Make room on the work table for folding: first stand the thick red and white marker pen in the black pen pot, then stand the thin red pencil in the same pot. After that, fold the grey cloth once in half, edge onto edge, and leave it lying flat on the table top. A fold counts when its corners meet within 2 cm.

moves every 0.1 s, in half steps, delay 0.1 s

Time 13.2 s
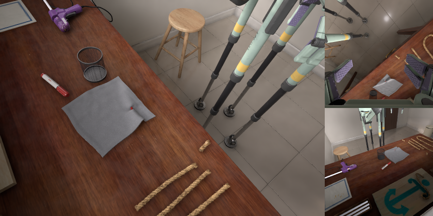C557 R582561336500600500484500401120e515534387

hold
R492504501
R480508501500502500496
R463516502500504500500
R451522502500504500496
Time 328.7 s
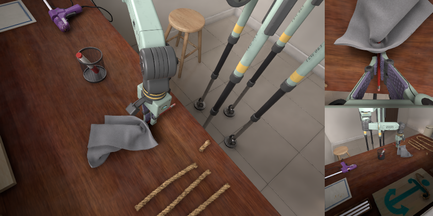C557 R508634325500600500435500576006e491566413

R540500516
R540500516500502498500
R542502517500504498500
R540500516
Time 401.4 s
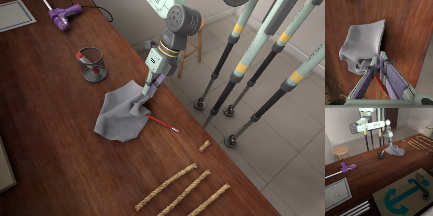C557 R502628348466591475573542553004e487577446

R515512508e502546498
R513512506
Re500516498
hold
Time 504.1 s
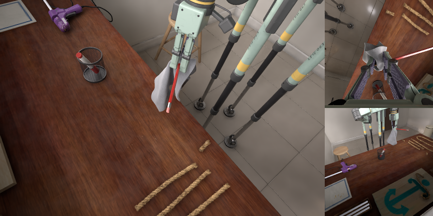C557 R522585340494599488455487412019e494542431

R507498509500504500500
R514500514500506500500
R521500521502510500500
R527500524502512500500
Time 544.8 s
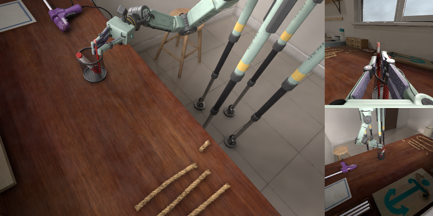C557 R461606370454495412412490547014e549650479

R500500500500500500508
hold
hold
hold
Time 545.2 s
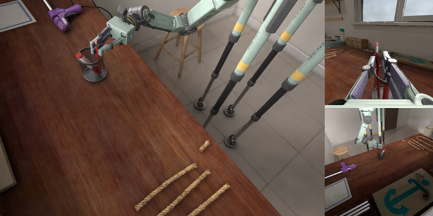C557 R461606370454495412412490547022e549650479

hold
hold
R500500500500500500508
hold
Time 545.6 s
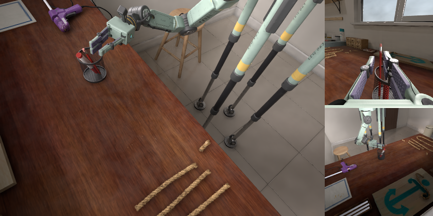C557 R461606370454495412412490547025e549650479

hold
hold
R502500502
R503500507
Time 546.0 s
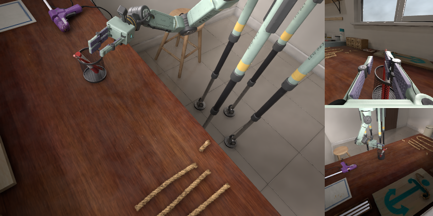C557 R461606371454495412412490547030e549650479

R506500511
R508498513500500500506
R509496518500500500505
R511496520
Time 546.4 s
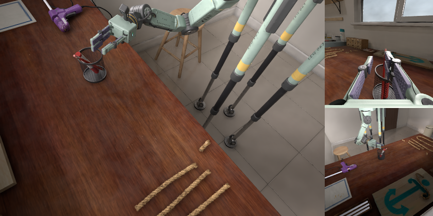C557 R462606374453495412412490547033e551650481

R512496524
R513494522
R511490520
R509486520
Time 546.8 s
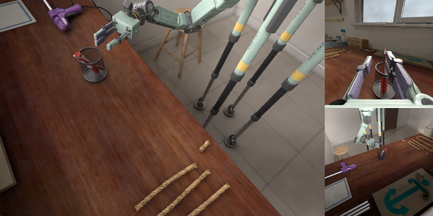C557 R465604378453495412412490547035e555649484

R509484520
R508484515
R506486511
R505488509
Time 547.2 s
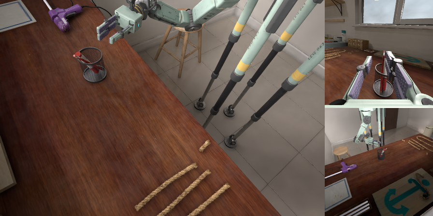C557 R467601382454495412412490547035e556648487

R501492506
hold
hold
hold
R502500498
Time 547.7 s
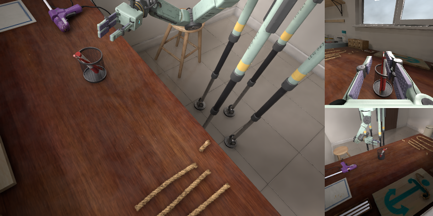C557 R467600383454495412412490547035e556647487

R507502491502496498500
R518504476503490496500
R530508462505484491500
R546512449508476487500e465488503
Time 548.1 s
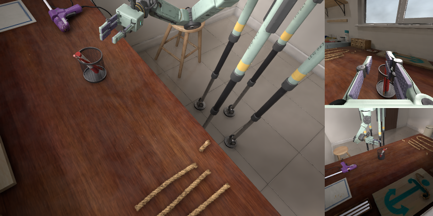C557 R471601378460499409409493540035e553646488

R562514439511470483500
R578516431513464482500e448478498
R592518429517460480500e440474493
R608522428523456479500e431470489
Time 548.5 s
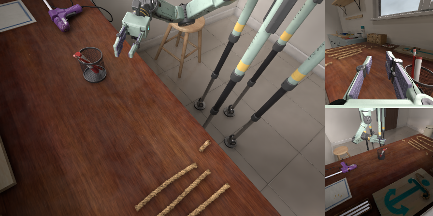C557 R487605363485512402401503515035e542642487

R617522435527454480500e424466484
R630522443530450478500e417462475
R638520457533450481500e416460467
R642520474537450483500e416458456
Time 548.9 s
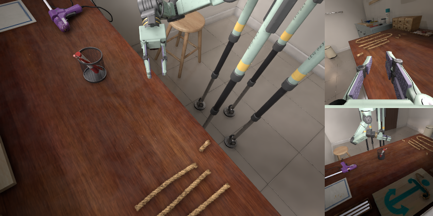C557 R515609351523533409403518482035e525634482

R640518487538450488500e417456447
R631516502540452492500e422456439
R625516515539454496500e428456432
R609512525538458500500e438460430
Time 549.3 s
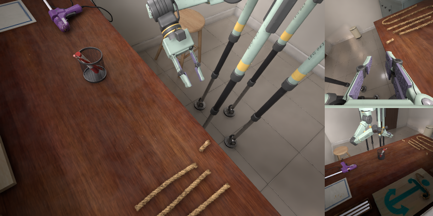C557 R544613351554555436416533457035e508624469

R592508533536462504500e447462427
R581506537533464507500e455462428
R565504536527468508500e464466434
R549502534523474508500e472470443
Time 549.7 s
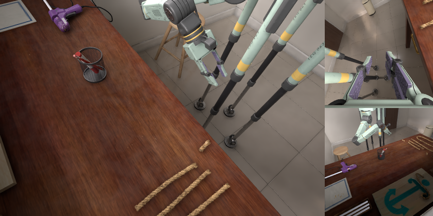C557 R562615359564570467427541446035e498616454

R540502530521478507500e478476448
R527500524515484506500
R518500517509488505500e490488472
R509500509506494503500
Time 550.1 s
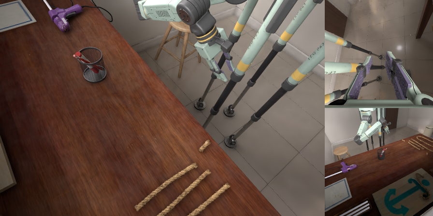C557 R568615364563576484432544442035e495612445

R504500503502498500500
hold
hold
hold
R498508498502502502500
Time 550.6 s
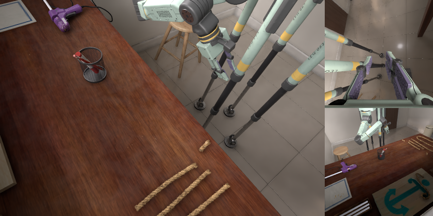C557 R569615365563576485432545442035e494611445

R497528493505504507500e503508492
R494552487510506512500e506518485
R492576485514510516500e509522481
R492598485519514521500e511526479
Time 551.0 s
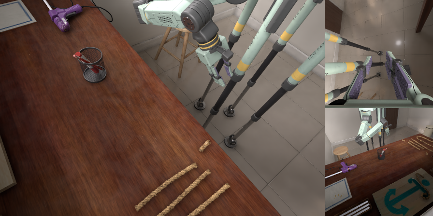C557 R567625362556582488426543448035e496615442

R492612487520518527500e514530476
R493622491519518533500e516532472
R494622497517518535500e516534472
R495616505515516537500e518534474
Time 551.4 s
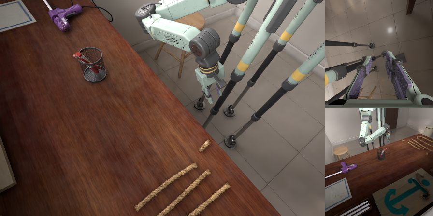C557 R566652360535593495412531464035e499622437

R496606510513514536500e520532475
R500594512509514536500e522528477
R502578512505512533500e519526481
R500562512502508527500e517522484
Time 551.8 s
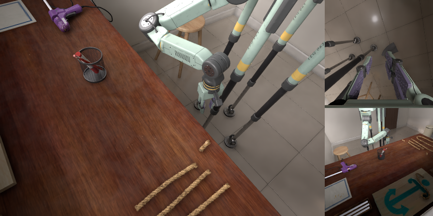C557 R566673363510600500404510475035e504629432

R500542510501504518500
R501526508500502512500e507510493
hold
hold
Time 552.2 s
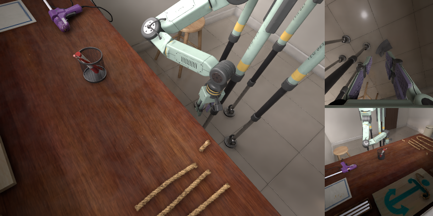C557 R566679364500600500403500477035e506631430

R500500500
R500502500
R500508500e502508498
R500514500e502516498
R502520500e500522498
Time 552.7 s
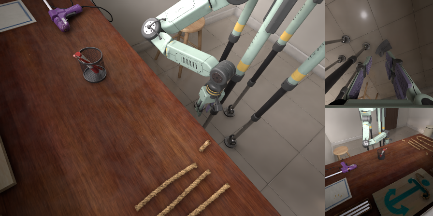C557 R566680364500600500403500477035e506633430

R502526500e500528498
R500534500e500534500
R500538500e500540500
R500542500e500542500
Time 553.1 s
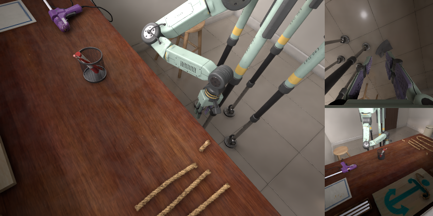C557 R566687364501600500403501477035e506640430

R500548500e500544500
R500556500e502544502
R500548500e502542502
R500542500e500540500
